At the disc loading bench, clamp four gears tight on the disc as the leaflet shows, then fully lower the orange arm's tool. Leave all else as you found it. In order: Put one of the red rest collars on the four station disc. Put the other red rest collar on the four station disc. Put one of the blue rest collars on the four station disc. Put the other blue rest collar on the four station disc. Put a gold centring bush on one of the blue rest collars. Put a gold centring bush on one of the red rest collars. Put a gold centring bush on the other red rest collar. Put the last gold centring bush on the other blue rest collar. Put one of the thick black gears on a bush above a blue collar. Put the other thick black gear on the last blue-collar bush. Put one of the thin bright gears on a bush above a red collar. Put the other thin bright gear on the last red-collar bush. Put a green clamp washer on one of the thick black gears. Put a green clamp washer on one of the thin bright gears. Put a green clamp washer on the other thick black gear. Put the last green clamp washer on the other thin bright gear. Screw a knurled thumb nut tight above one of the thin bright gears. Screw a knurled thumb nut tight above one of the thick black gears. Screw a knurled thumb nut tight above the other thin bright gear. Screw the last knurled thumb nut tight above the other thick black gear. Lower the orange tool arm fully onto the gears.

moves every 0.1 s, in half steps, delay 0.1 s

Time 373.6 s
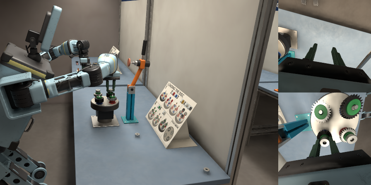C519 R457630633500600501405500468029e441584557 L402619684501600499473501596048e334588712

hold
hold
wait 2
R498498500500500502514
R498498500500500500509
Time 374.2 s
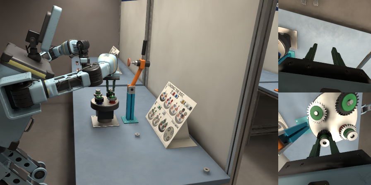C519 R457630633500600501403500477029e441584557 L402619684501600499473501596048e334588712

hold
hold
R502500500500492500500
R501500498500474500500
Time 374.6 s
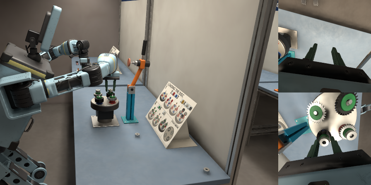C519 R457629633500600501403500477038e441583557 L402619684501600499473501596048e334588712

R501500498500454500500
R500500500500430500500
R500500502500412500500
R500500502500400500500
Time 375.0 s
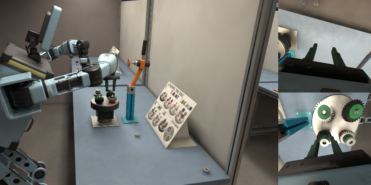C519 R457629632500600501416500446038e442584557 L402619684501600499473501596048e334588712

R500500500500392498500
R498500500500390498500
R498500499500390500500
R500500500500390500500
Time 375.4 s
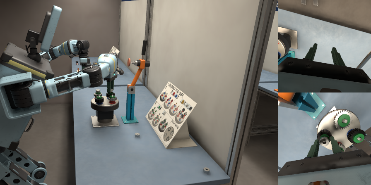C519 R457629633500600501478501403038e441585558 L402619684501600499473501596048e334588712

R502500500500390498500
R500500500501392498500
R498500500502392500500
R500500500500390500500
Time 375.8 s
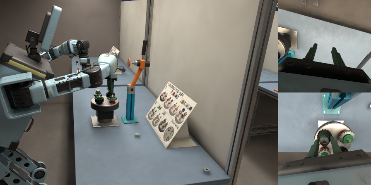C519 R457629633500600501556500417038e442586557 L402619684501600499473501596048e334588712

R500500502500390500500
R500500502500392500500
R500500500500390498500
R500500500500390498500
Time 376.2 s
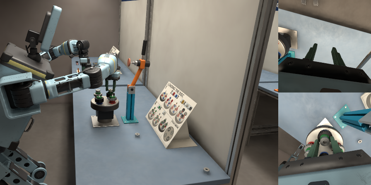C519 R457629633499600501599501484038e442586558 L402619684501600499473501596048e334588712

R500500500500392500500
R500500500500390500500
R500500500502390500500
R500500500502390500500
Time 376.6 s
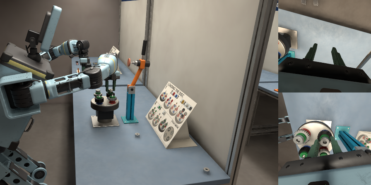C519 R457629633500600500579500561038e441587558 L402619684501600499473501596048e334588712

R500502498500392500500
R500502498500390498500
R500500500500390498500
R502498500500390498500
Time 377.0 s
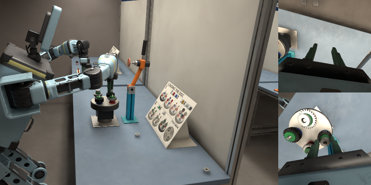C519 R457629633500600501510499599038e442587558 L402619684501600499473501596048e334588712

R500500500500394500500
R500500500500400500500
R500500500500412500500
R500500500500432498500
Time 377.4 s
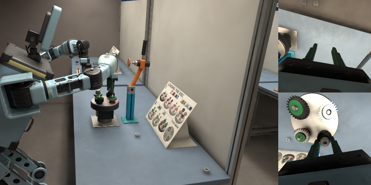C519 R457629633500600501437499577038e442588558 L402619684501600499473501596048e334588712

R500500500500450500500
R500500500500460500500
R500502500500470500500
hold
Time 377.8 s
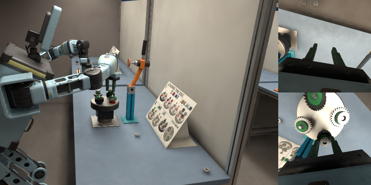C519 R457629633500600501410499544038e442588558 L402619684501600499473501596048e334588712

hold
R500500500500500500462
hold
hold
